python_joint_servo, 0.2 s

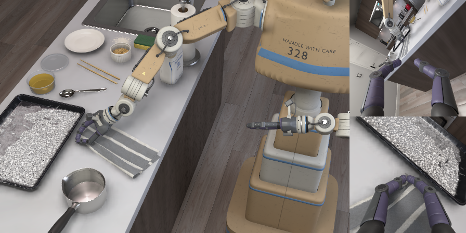R joints 83 52 -124 44 -36 -24 -133, 489 -755 927, 33 -71 -62, -77 -58 26, 0, tips 0 -9 148, 0 5 148. L joints 53 16 -82 100 -12 -8 95, 345 -158 1032, 14 -97 -20, -66 7 -75, 28, tips 0 22 146, 0 -22 147. Torso joints 555. Camera 1513 -11 2239, -66 -24 -71, -32 95 -2
right.servo_j([1.446, 0.903, -2.162, 0.774, -0.631, -0.424, -2.319])
right.gripper.move(0.000)
right.move_thumb(0.000, -0.009, 0.148)
right.move_index(0.000, 0.005, 0.148)
left.servo_j([0.934, 0.279, -1.437, 1.752, -0.215, -0.133, 1.659])
left.gripper.move(0.028)
left.move_thumb(0.000, 0.022, 0.146)
left.move_index(0.000, -0.022, 0.147)
torso.move(0.555)

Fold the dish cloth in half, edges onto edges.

right.servo_j([1.443, 0.906, -2.163, 0.774, -0.628, -0.422, -2.319])
right.move_thumb(0.000, -0.008, 0.145)
right.move_index(0.000, -0.004, 0.141)
